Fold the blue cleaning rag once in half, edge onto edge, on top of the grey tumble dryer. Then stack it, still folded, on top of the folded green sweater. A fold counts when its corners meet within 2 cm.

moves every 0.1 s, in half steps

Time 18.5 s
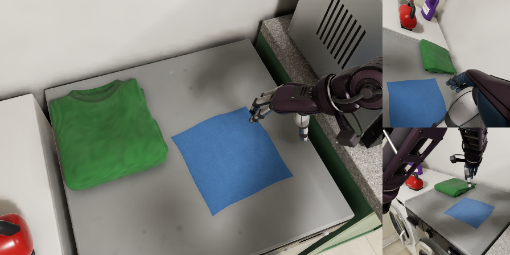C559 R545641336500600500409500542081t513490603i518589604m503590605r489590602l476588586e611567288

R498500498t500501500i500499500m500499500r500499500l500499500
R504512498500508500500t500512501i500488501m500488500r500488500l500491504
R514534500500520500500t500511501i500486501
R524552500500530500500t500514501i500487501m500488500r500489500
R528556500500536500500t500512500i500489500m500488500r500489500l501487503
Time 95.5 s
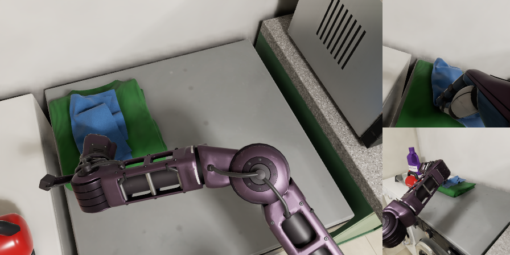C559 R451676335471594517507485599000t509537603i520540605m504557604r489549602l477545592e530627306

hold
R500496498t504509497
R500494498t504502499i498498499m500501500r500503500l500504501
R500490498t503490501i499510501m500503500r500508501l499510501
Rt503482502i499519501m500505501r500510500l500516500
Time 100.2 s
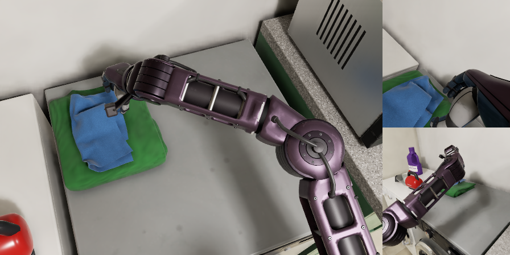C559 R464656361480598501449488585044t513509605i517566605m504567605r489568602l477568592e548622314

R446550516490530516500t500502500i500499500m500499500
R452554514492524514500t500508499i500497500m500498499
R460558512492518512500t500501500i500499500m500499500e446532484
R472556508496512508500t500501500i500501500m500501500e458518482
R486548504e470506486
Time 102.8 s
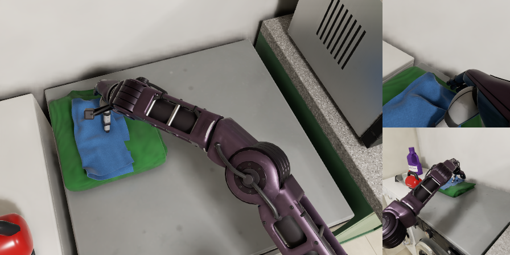C559 R454677367470595496467494594081t515487602i517589604m504589605r489590602l477587586e531630308

R504500502t498507502e500494496
Rt497507502
R504500502
R504500502
R504502504500500500500t496504501
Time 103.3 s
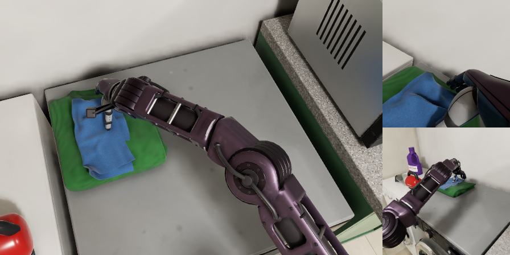C559 R455677368470595496467494594081t515491604i517589604m504589605r489590602l477587586e531629308

hold
R502498500
R504482498t495503500
R506462494
R514440488504494498500t498500500
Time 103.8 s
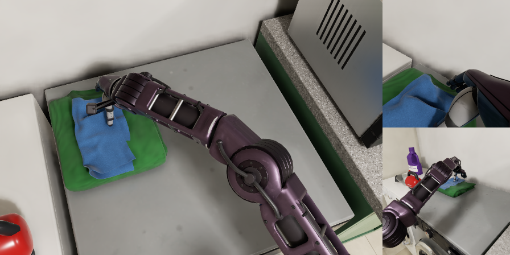C559 R456673368471595495467494594081t510494604i517589604m504589605r489590602l477587586e531628308

R524428480508488494500t502497499
R538430476510480490500t503496499
R548438472512474486500
R552444470514470486500
R552446468516468484500
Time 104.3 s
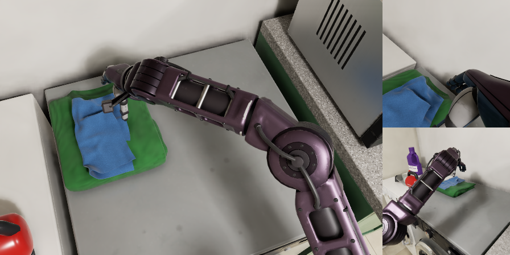C559 R465658363480598500449489586081t513490603i517589604m504589605r489590602l477588586e544615309

R552446468516468484500
R552446470514468484500
R548450472514470486500
R542456474512474486500
R526472482
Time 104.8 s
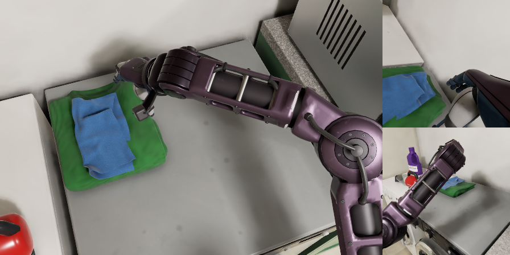C559 R477647356491599508429487570081t513490603i517589604m504589605r489590602l477588586e558608309

R510486490502494496500
hold
hold
hold
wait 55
R488508508506502506500t500507502i500496501m500495500r500495500l500497502
